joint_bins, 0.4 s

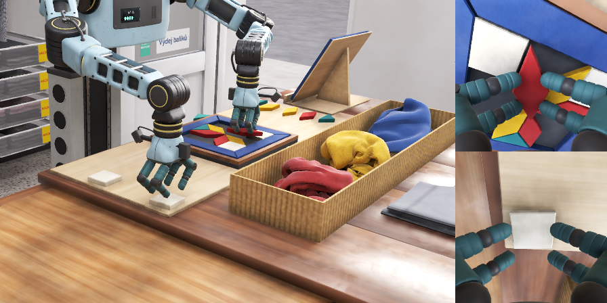R joints 69 42 -75 49 -102 80 91, 583 -398 32, 0 0 -100, -8 100 0, 37, tips 19 -27 111, 19 27 111, -19 27 111, -19 -27 111. L joints 64 18 -79 83 -115 90 -4, 480 32 40, 0 0 -100, 39 -92 0, 18, tips 19 17 109, 19 -17 109, -19 -17 109, -19 17 109. Torso joints 675. Base. Camera 1428 -1368 594, -55 77 -34, 80 60 5

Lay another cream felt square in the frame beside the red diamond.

125 126 128 124 128 124 126 136 128 126 130 128 130 130 128 130 130 128 126 130 126 127 126 124 126 124 124 7 128 128 128 128 128 128 128 128 128 128 128 128 128 128 128 128
